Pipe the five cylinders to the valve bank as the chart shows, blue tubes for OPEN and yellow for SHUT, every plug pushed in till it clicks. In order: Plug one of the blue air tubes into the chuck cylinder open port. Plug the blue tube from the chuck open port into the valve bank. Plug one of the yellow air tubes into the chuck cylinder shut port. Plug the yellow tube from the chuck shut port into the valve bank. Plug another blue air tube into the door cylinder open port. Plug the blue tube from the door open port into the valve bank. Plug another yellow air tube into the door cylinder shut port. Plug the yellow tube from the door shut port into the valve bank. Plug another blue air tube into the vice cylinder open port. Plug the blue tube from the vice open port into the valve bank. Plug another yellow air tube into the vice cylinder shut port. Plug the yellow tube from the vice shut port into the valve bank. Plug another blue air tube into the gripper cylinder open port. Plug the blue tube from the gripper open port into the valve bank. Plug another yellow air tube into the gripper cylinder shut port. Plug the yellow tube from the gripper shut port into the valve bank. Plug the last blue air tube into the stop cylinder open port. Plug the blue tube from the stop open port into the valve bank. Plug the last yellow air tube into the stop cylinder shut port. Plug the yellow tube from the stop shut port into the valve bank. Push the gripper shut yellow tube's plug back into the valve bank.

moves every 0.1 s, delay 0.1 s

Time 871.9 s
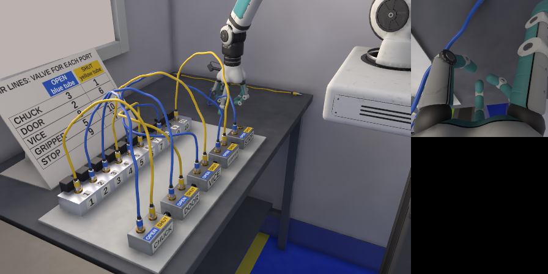C528 R522630563500600500600500496028t500479633i610464632m513517633r487518632l389464631e558487511

R525499514500493500500
R525499514500493500500
R523498513500492500500
R521493512501494499500
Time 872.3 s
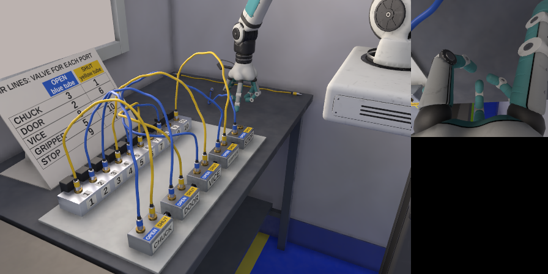C528 R532630570500600500600500507028t500479633i610464631m513517633r487518632l389464631e564487515

R518487510501496499500
R513480506500497500500
R510474504
R508471503
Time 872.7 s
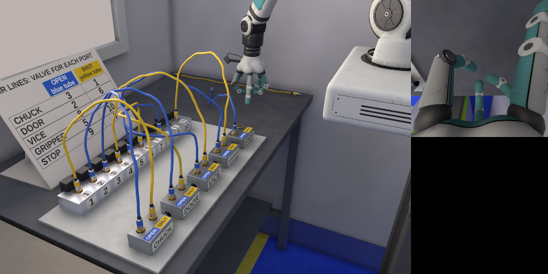C528 R539624574500600500599500514028t500479633i610464631m513517633r487518632l389464631e569484516

R507474502
R504483501
R502493500
hold
